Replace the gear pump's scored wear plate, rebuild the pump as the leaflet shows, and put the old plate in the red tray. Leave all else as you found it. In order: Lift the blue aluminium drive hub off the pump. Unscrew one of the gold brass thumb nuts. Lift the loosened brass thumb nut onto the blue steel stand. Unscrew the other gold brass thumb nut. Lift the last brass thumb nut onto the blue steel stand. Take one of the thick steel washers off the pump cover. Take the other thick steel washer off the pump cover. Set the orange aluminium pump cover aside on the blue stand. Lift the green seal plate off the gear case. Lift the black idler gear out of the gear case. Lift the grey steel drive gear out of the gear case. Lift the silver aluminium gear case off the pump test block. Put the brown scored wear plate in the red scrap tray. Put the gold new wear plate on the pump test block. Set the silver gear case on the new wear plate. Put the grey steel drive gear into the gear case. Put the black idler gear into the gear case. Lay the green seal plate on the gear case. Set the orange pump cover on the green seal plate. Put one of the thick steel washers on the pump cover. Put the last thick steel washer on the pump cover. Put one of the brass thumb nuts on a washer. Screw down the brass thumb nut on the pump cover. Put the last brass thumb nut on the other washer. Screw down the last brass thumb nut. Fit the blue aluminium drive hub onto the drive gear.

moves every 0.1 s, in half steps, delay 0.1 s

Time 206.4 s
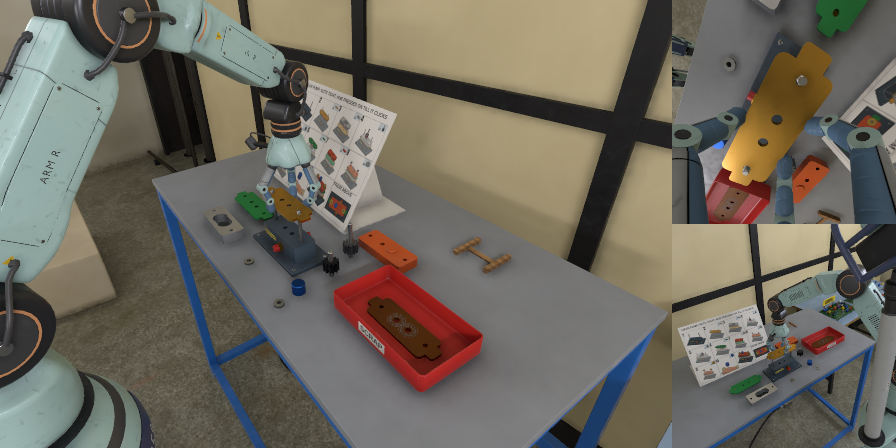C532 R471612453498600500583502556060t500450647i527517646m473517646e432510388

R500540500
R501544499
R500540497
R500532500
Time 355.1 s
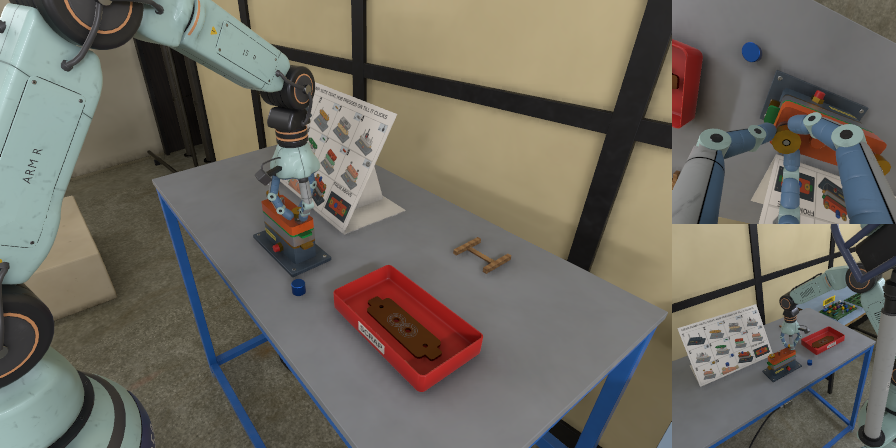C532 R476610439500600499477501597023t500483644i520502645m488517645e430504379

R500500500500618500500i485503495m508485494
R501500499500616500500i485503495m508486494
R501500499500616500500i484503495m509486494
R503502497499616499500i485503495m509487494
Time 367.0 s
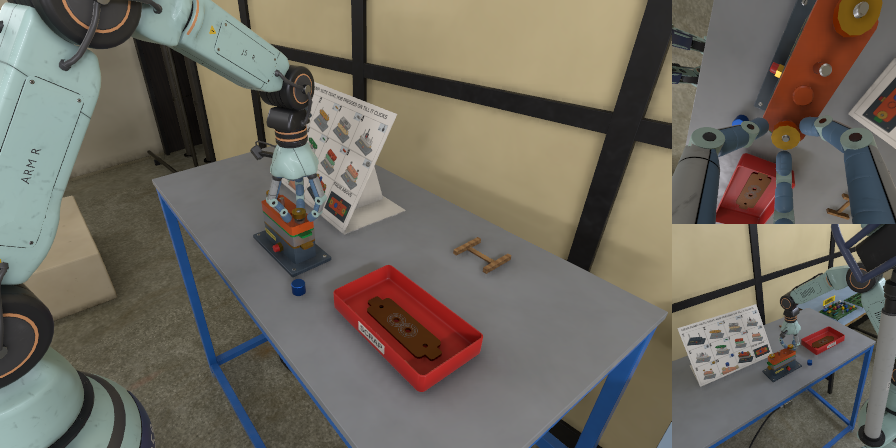C532 R476610438500600499573501568038t500473647i524514647m477514646e430504378

R500500500499380501500
R500500500499380501500
R500500500500380500500
R500502500501380501500
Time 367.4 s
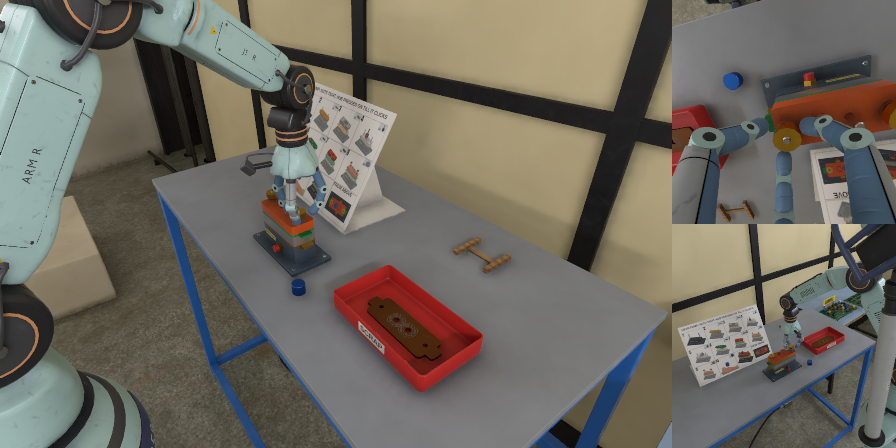C532 R476610439500600498492502600038t500473647i524514647m477514646e430504379

R500500500500382503500
R500500500499380501500
R500500500500380500500
R500500500500380500500
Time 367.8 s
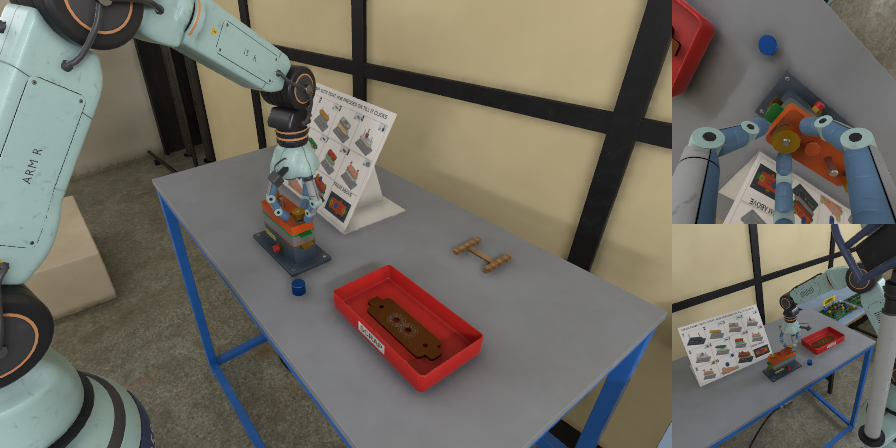C532 R476610438499600498417500557038t500473647i524514647m477514646e431504379

R500500500500380500500
R500500500500380500500
R500500500499380501500
R500500500499390501500t500506500i494497500m505497500
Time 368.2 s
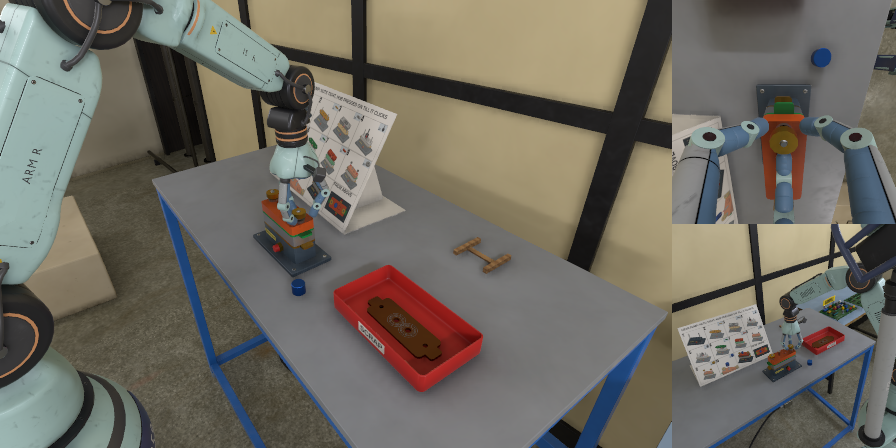C532 R476610438500600498404499471038t500473647i524514647m477514646e430504379

R500500500500430500500t500512500i489494500m510494500
Rt500506500i495497499m505497500
R500500500500496500500t500502498i496497497m505497497
Rt500505496i494496495m509495494
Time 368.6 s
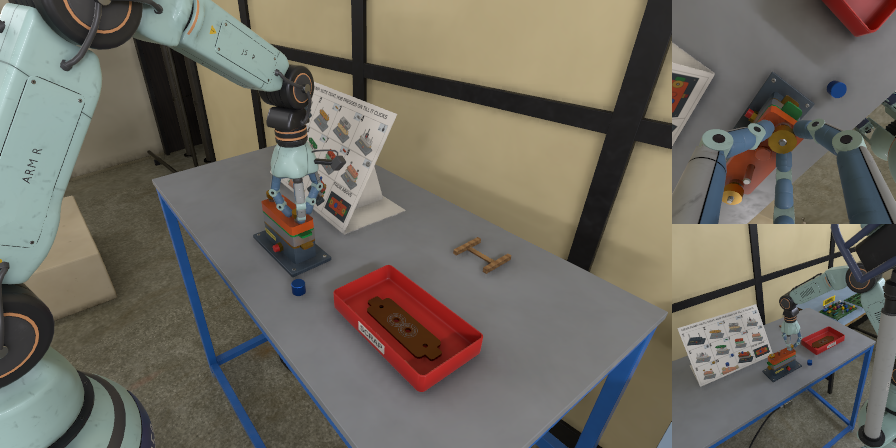C532 R476610439500600498425499434026t500479648i517510647m480511648e430504379

Rt500506496
Rm508495496
Ri495497498
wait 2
R500498500500550500500
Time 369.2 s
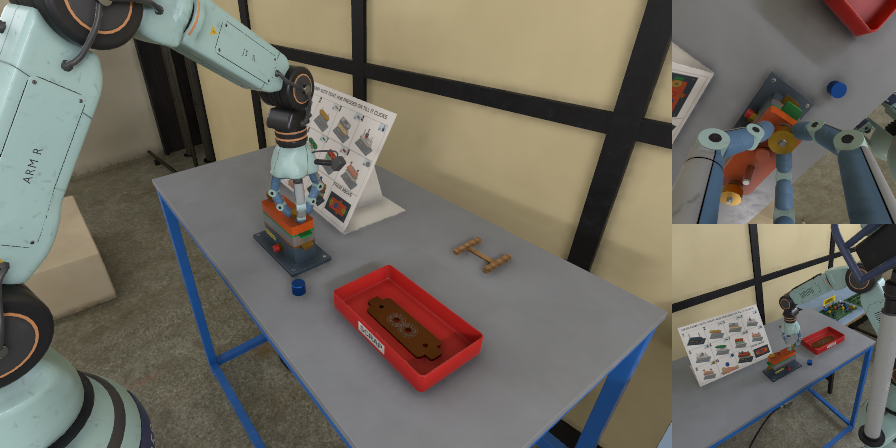C532 R476610439500600498425499434024t500479646i516509645m481511646e430504379

R500498500501600499500
R501498499501620499500
R501498499500620500500t500507497i493497497m509492495
R501500499500620500500t500508497i492496496m510491494
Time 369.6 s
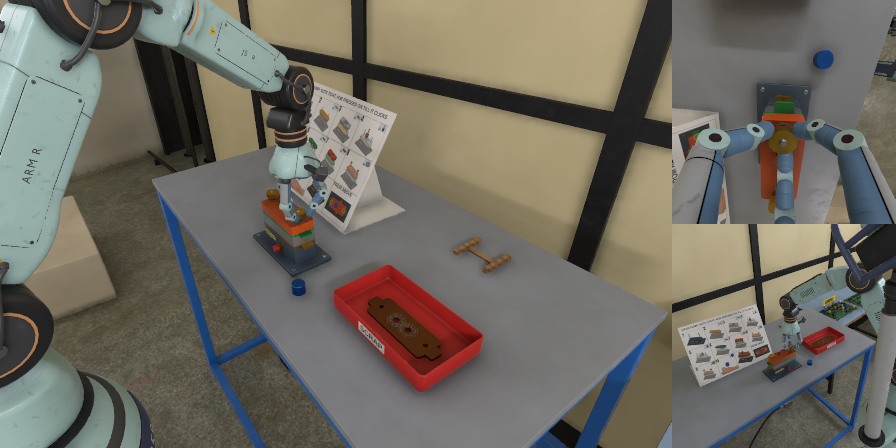C532 R475610439499600498400500509024t500480645i516509645m481512646e431504379

R501500499500620497500i491495496m511490494
R503498500500620497500
R503498500500620500500
R504498498500618500500m511489494
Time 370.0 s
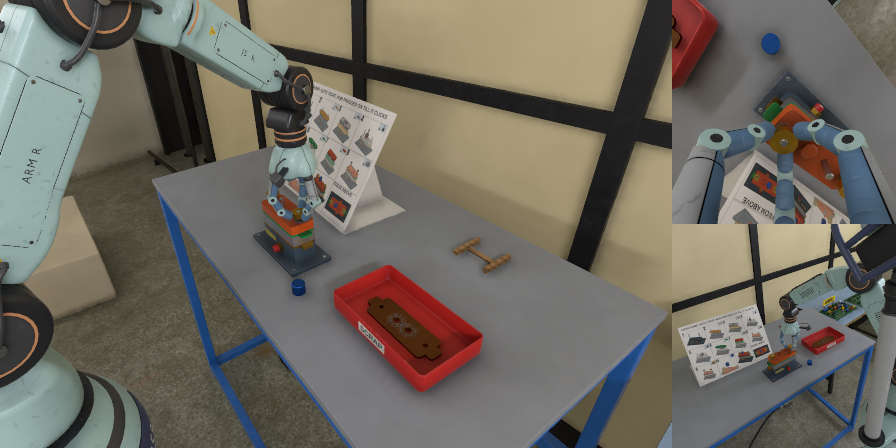C532 R475610439499600498444501583024t500481645i516510645m482512646e430504379

R504500498501620499500
R503500497500620497500
R503498497499622499500
R503500497500620500500i489495495m509489494
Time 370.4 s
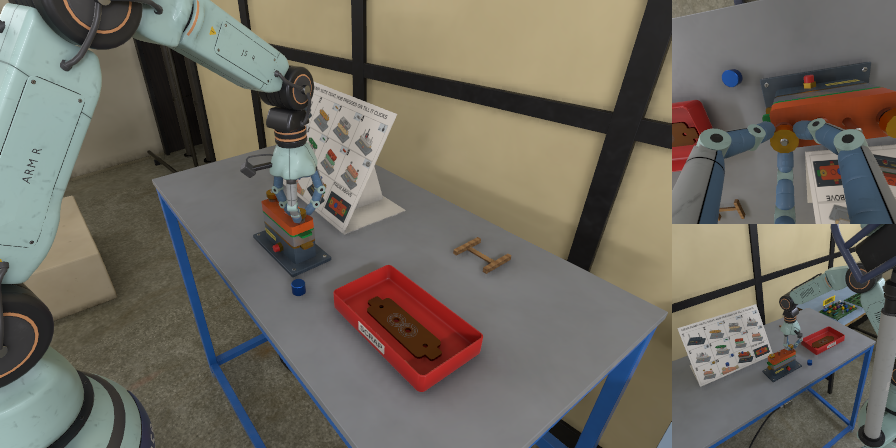C532 R475610439500600498520502598024t500481645i517510646m482512646e430504379

R504500496501620499500
R503498494500620497500
R503500494499620499500
R501500496500620500500
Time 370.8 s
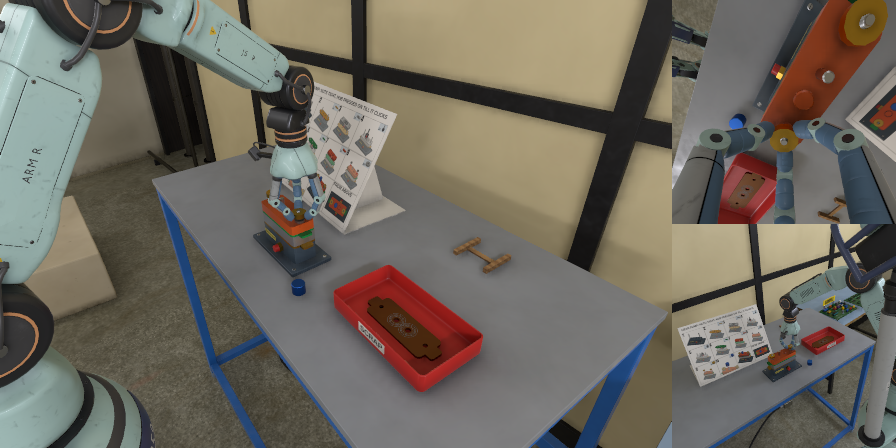C532 R475610439500600499589501546024t500480646i518509646m483511645e430504379

R501500496500620500500
R501500496499620499500
R501500496499622499500t500509496i488497495m508491495
R501500496500622497500
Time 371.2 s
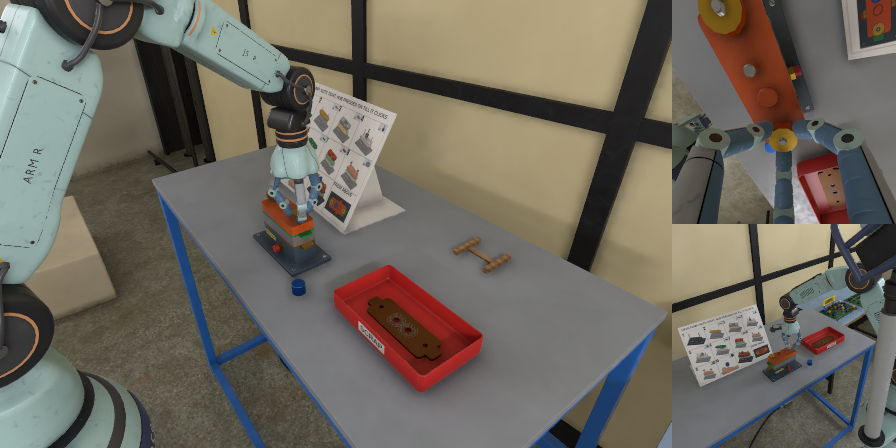C532 R476610439500600499586500449024t500479646i517508645m482510645e431504379

R500500494500620497500
R498500496500618500500i490498496m509493495
R500500497500620500500
R500500497499620499500
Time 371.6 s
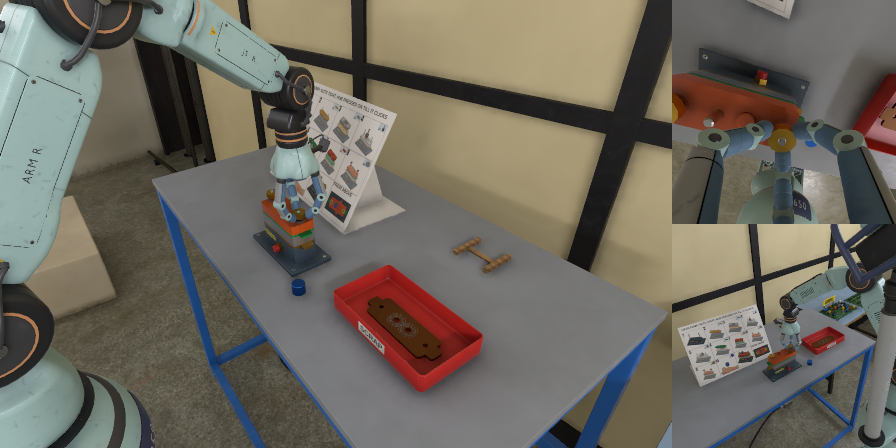C532 R476610439500600499514499401023t500479646i515510645m481509645e430504379

R499500499499612499500t500508497i494497497m507495496
R499500499500570500500t500502499i499499499m503498499
R500500497500526500500t500499500i502500500m500501500
Rt500496500i503501500m498501500
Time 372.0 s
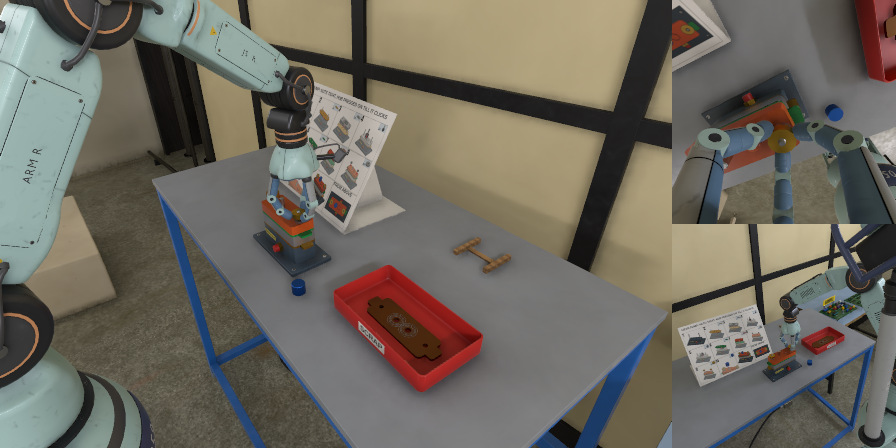C532 R476610439500600499461499408025t500478646i516510645m480510646e430504379

R500500500i503502500m498501500
hold
Ri503502500m499501500
Rt500499500i504502501m499502500
hold
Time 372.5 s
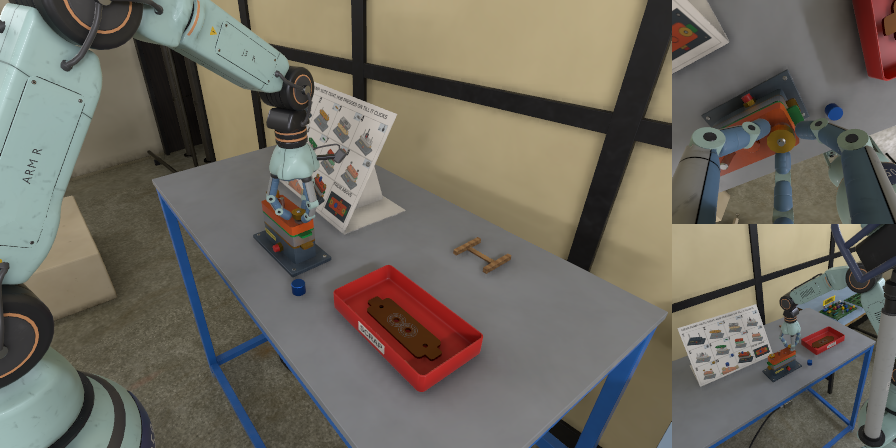C532 R476610439500600498461498408032t500475646i519512645m479511646e430504379

Rt500499501i503501501m499502501
Rt500499501m499501501
R500500500500492500500
R500500500500450500500
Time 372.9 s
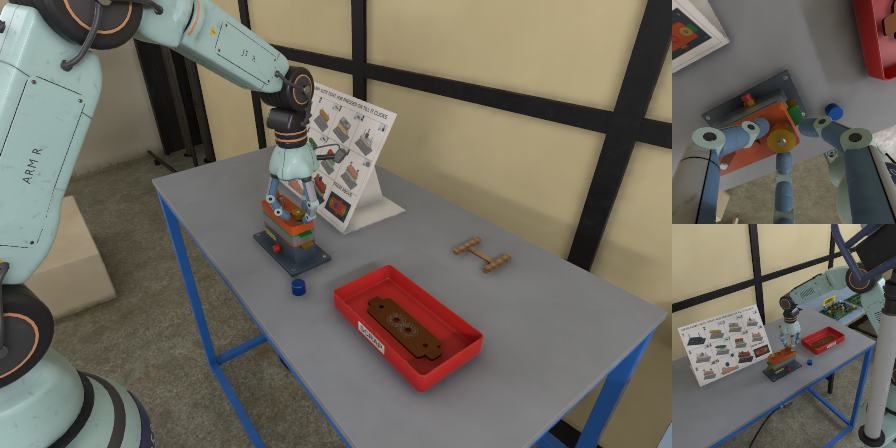C532 R476610439500600498464498407036t500474647i522513646m477513647e430504379

R500500500500406500500
R500500500499386501500
R500500500499380501500
R500500500500380503500
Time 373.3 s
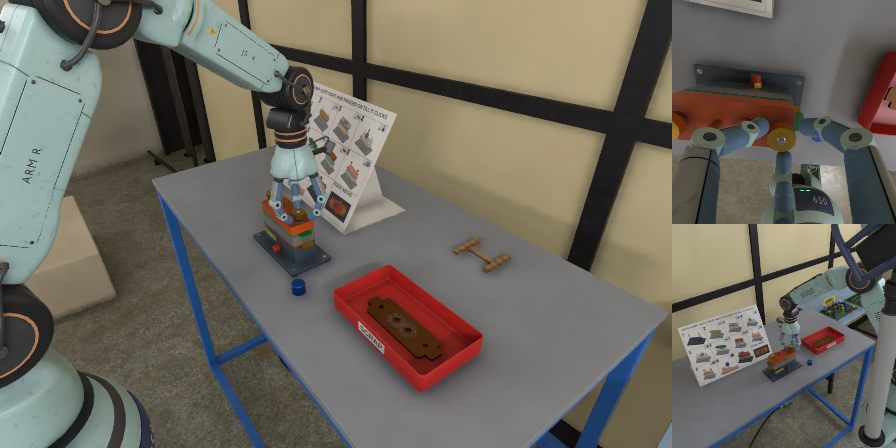C532 R476610439500600498530498405036t500474647i523513646m477513647e430504379

R500500500501382501500
R501500499501382501500
R500500500499380501500
R500500500499380501500
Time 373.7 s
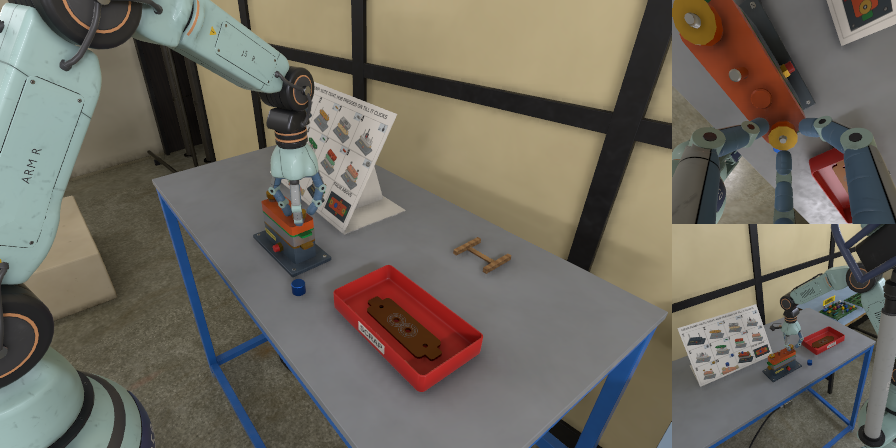C532 R476610438500600499597500474036t500474647i523513646m477513647e430504379

R500500500500380500500
R500500500501382501500
R500500500500380503500
R501500501499380501500
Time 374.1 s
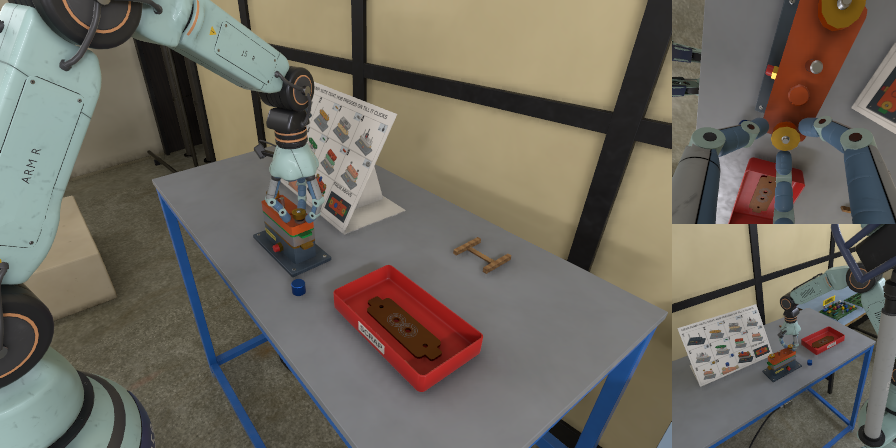C532 R476610438499600499581501559036t500474647i523513646m477513647e431504379

R500500500500380500500
R500500500500380500500
R500500500499382501500
R500500500499380501500
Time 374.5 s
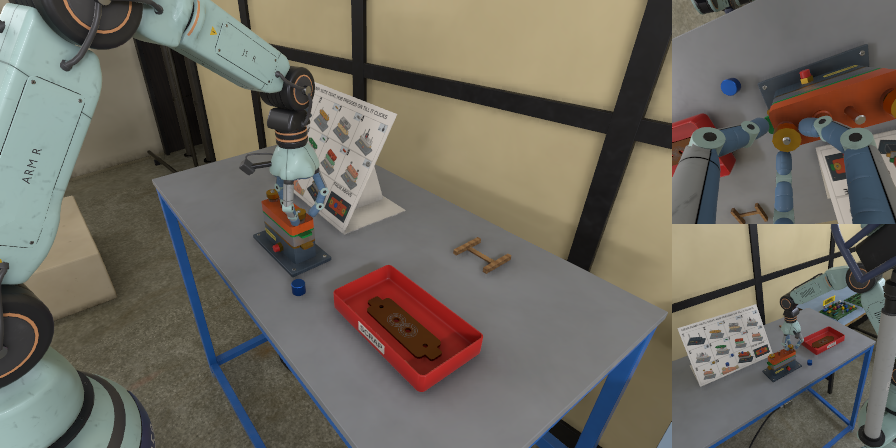C532 R476610439499600499505501600036t500474647i523513646m477513647e431504379

R500500500499380501500
R500500500500382500500
R500500500501380501500
R500500500500380503500
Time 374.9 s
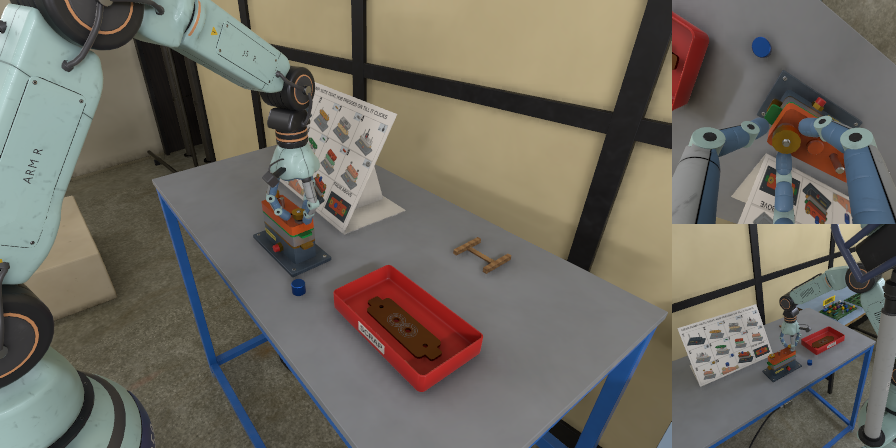C532 R476610439500600498433501574036t500474647i523513646m477513647e431505379

R500500500499380501500
R500500500500380500500
R500500500500380500500
R500500500500382500500
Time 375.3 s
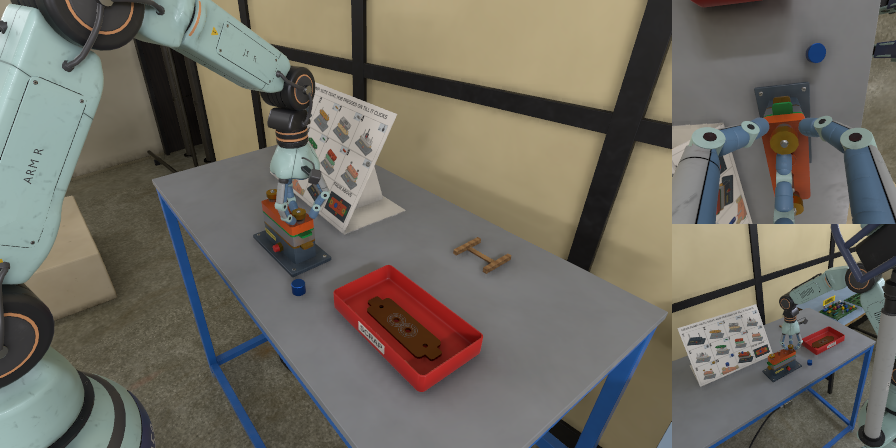C532 R476610439500600498402499482036t500474647i523513646m477513647e431505379

R500500500500388500500t500507500i496497501m505497500
R500500500500430500500t500503499i499499500m502499499
Rt500506498i494496498m507496497
R500500500500496500500t500505500i495497500m505497500
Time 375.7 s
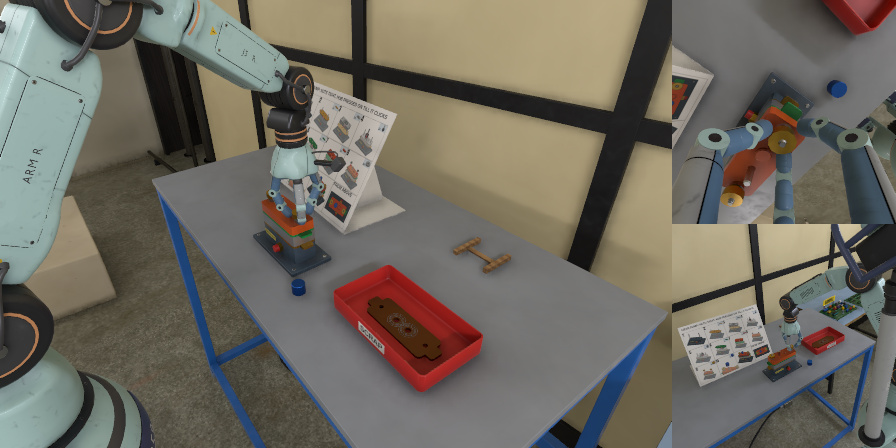C532 R476610439500600498425499434029t500478646i520511646m480511646e430504379

Rt500503501m499501501
Rt500498501i497499501
Rt500502499i499500499m502499499
Rt500507497i494497497m508495497
Rt500510496i491495495m512493495
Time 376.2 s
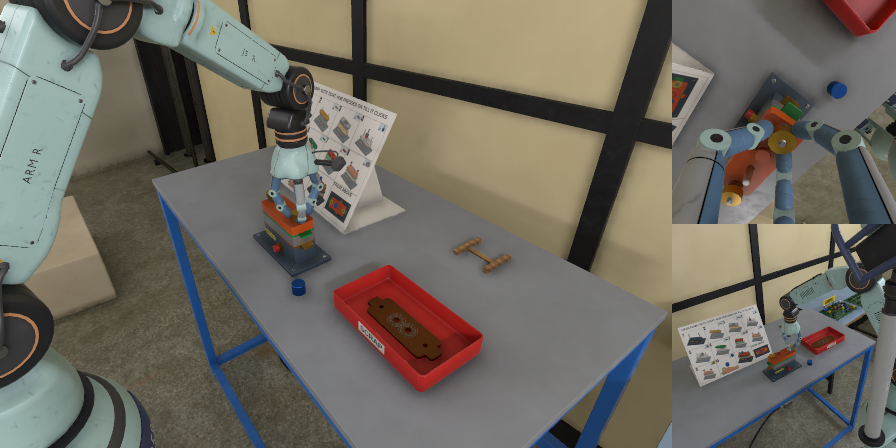C532 R476610439500600498425499434025t500480647i516509646m480511647e430504379

hold
Ri491495496
Rm511493495
hold
Rt500509497m512493495
Ri490495495
R499500499500508500500t500509496m513493494
R499500499500550500500t500510496
R500500500500594500500i489495495m513492494
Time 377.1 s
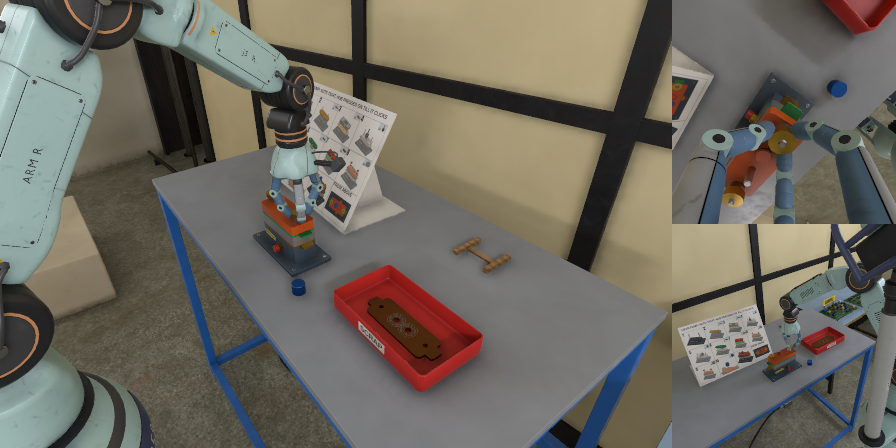C532 R476610439500600498415499447023t500481647i516508646m482512647e430504379

R500500500500616500500t500511495i488495494m514491493
R500500500500620500500i487494493
R500500500501620499500m514490492
R500500500500620497500
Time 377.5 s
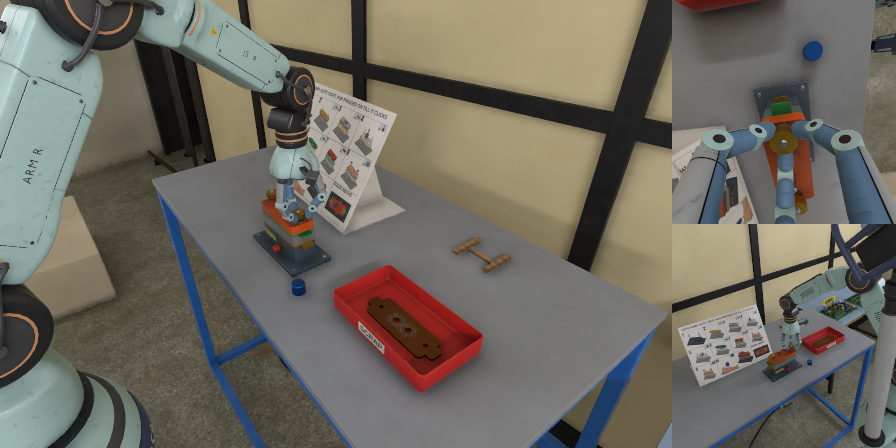C532 R475610439500600498405500531022t500482646i516508646m482513647e431504379

R503500500499620499500
R503500500500620500500i486495494m513488493
R503498500501618499500
R504498498501620499500
